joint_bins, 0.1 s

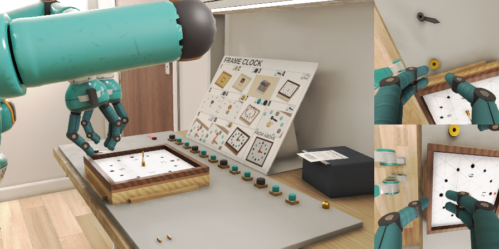R joints 120 40 -74 131 87 -90 111, 340 3 102, 18 3 -98, 98 10 18, 28, tips 0 -22 145, 12 23 146, -12 22 147. L joints 126 70 -94 129 -81 74 63, 396 141 85, 0 -1 -100, 93 -35 0, 28, tips 0 23 146, 12 -22 147, -12 -22 146. Torso joints 378. Base. Camera 121 -825 337, 46 86 -22, 88 -47 -1

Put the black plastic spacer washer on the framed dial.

124 134 131 114 131 130 82 57 128 128 128 128 128 128 128 128 128 128 129 128 129 128 128 133 56 128 128 128 128 128 128 128 128 128 128 128 128 128
